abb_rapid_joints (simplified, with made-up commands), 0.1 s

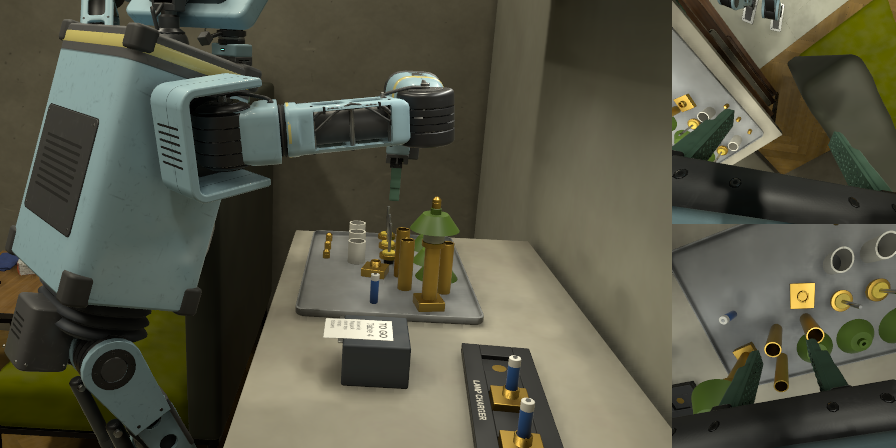R joints 115 33 -93 92 -84 90 -77, 518 -162 1037, -1 1 -100, 71 70 0, 52. L joints 4 139 37 119 138 -79 47, 353 249 1213, 0 0 -100, 0 100 0, 110. Torso joints 469. Base. Camera -516 -1195 1382, 62 73 -28, 77 -64 4
T_ROB_R: MoveAbsJ [115.0,33.1,-93.5,91.5,-83.6,90.1,-76.6], v10, fine, tool0;
T_ROB_R: g_MoveTo 51.7;
T_ROB_L: MoveAbsJ [3.7,138.8,37.1,118.8,137.8,-79.1,46.7], v10, fine, tool0;
T_ROB_L: g_MoveTo 110.0;
Set_torso [469.3];
Set_base [0.0,0.0,0.0];

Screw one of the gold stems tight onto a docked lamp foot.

T_ROB_R: MoveAbsJ [113.3,27.4,-93.6,80.4,-85.1,89.4,-84.4], v500, fine, tool0;
T_ROB_L: MoveAbsJ [3.8,138.8,37.1,118.8,137.8,-79.2,46.7], v10, fine, tool0;
Set_base [0.0,0.2,0.0];
